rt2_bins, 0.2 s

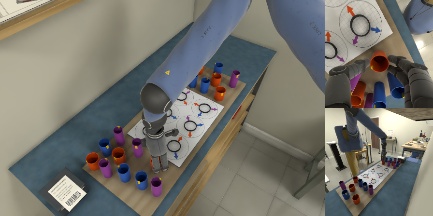R 549 -553 69, 0 -1 -100, -17 98 -1, 45, tips 0 -34 177, 15 33 178, -15 33 178. Camera 583 -109 887, -9 -65 -76, -99 13 0

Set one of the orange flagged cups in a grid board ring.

0 128 128 129 128 128 128 210 128 133 126 128 123 127 128 124 127
